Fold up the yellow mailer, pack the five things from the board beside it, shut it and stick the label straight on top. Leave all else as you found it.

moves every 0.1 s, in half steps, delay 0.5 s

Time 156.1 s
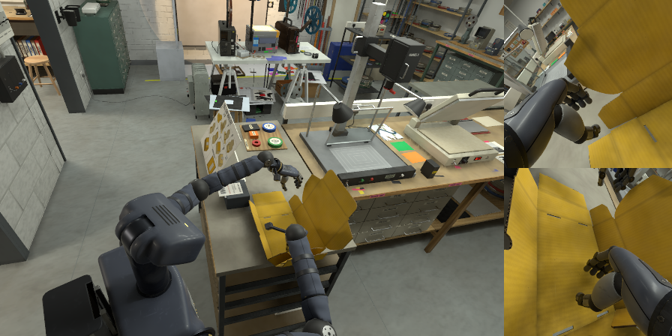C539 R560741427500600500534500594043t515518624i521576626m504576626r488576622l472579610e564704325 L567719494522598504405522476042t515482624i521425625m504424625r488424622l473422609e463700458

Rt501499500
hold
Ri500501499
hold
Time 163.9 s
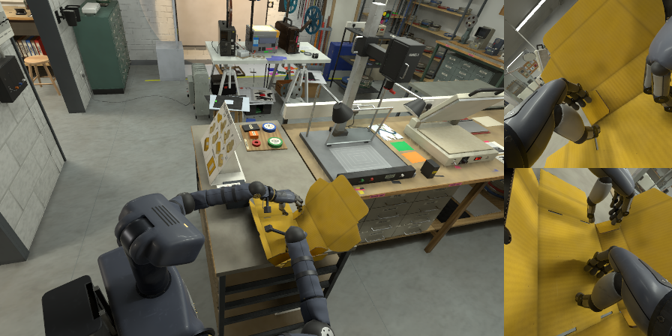C539 R560743427500600500534499594044t515517624i521576626m504576625r488576622l472579610e564705325 L565732467539592506409539484044t515482624i521423625m504423625r488423622l473421610e447717457

L483478526496488518500t500507500i500494500m500494500r500494500l500494500
L480474516496490516500t500507500i500493500m500494500r500493500
Ri500499500 L482470504494492514500r500495500l500496500
L484466490496492512500t500507500i500494500m500494500r500494500l501496500
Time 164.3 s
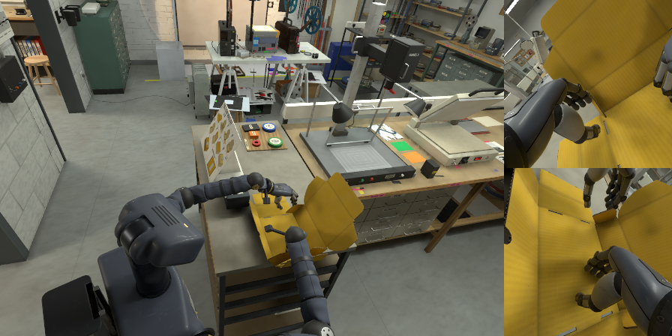C539 R560743427500600500534500594044t515517624i521577625m504576625r488576622l472579610e564705325 L559728474527596505406528478044t515482624i521423625m504423625r488423622l473421610e448711460

L488466482496494512500i500495500r500495500l500496499
L492470480496496510500t500507500i500494500m500494500r500494500l500494498
L494472482498496508500i500495500m500495500r500495500
Rt500498501 L496478484498496506500t500504500i500496500m500495500r500496500l500494498
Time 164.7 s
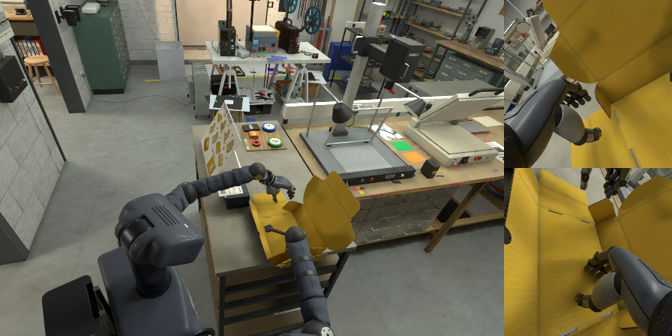C539 R560743427500600500534500594044t515517624i521577626m504576625r488576622l472579610e564705325 L554723478515599504406515470059t515490624i521416625m504416625r488415622l472414610e450706461

Ri500499500 L498486490498498506500l500497499
L500494496
hold
hold
